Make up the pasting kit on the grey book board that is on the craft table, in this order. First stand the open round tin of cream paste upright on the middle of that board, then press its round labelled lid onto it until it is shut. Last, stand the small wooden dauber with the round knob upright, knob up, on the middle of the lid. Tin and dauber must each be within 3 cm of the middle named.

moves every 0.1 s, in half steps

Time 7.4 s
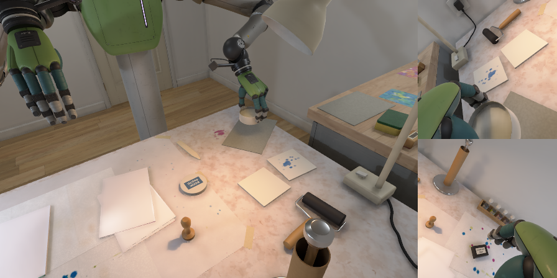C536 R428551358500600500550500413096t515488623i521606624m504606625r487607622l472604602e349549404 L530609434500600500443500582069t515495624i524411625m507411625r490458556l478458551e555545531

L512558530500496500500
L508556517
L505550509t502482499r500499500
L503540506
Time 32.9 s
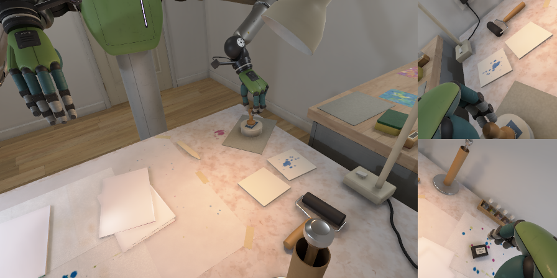C536 R428551358500600500549500413096t515488623i521606624m504606625r487607622l472604602e349549404 L532609441500600500441500581021t515473624i524438625m506437625r490457556l478458551e559533531

L502468500t500512500i500485500m500486500r500503504
L504452501t500512500i500484500m501485500r500502506l501502506
L508438503r500500504
L519430509r500500502l500500503
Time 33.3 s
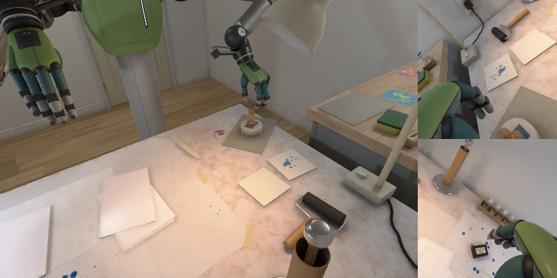C536 R428551358500600500549500413096t515488623i521606624m504606625r487607622l472604602e349549404 L533599441500600500441500581050t515486624i524421625m506421625r490460562l479461557e560528533

L529428512r500500502l500500502
L535434513r500500502
L537448513r500500502
L535458513r500500502l501500501
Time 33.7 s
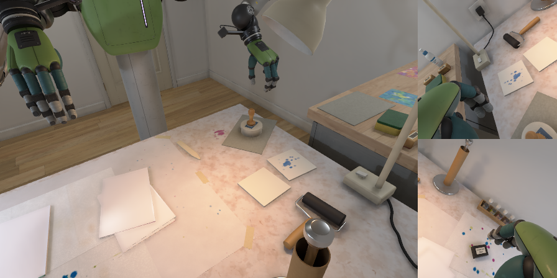C536 R428551358500600500549500413096t515488623i521606624m504606625r487607622l472604602e349549404 L540586443500600500441500581053t515487624i524420625m506420625r490460565l478461559e559519541

L527470510
L516484504l500500501
L506494501
hold
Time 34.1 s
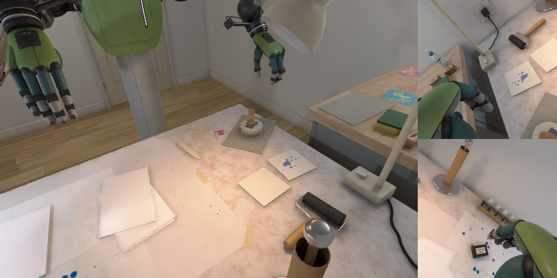C536 R428551358500600500549500413096t515488623i521606624m504606625r487607622l472604602e349549404 L544581445500600500441500581053t515487624i524420625m506420625r490460566l479461560e558515544

hold
hold
hold
hold
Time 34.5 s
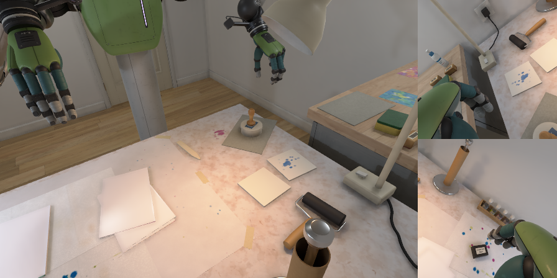C536 R428551358500600500549500413096t515488623i521606624m504606625r487607622l472604602e349549404 L544581445500600500441500581053t515487624i524420625m506420625r490460566l478461560e558515544

hold
hold
hold
hold
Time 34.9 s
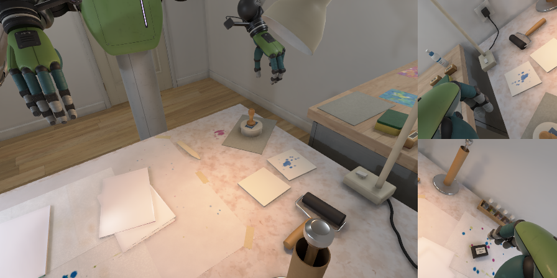C536 R428551358500600500549500413096t515488623i521606624m504606625r487607622l472604602e349549404 L544581445500600500441500581053t515487624i524420625m506420625r490460566l478461560e558515544

done
